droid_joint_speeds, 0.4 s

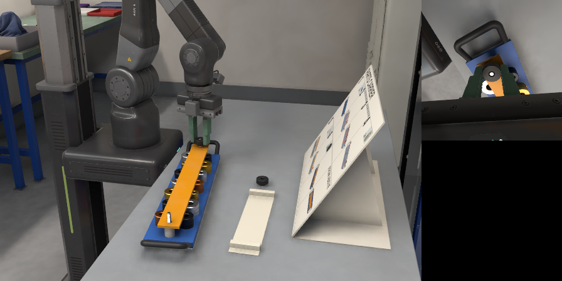R joints 15 15 124 0 41 91, 296 -130 75, 0 0 -100, 96 -28 0, 28. Torso joints 416. Base. Camera 629 -1321 584, -23 89 -38, 97 24 -1

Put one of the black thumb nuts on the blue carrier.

[0.01, 0.00, 0.00, 0.01, 0.00, 1.94, 1.00, 0.000, 0.000, 0.000, 0.000]
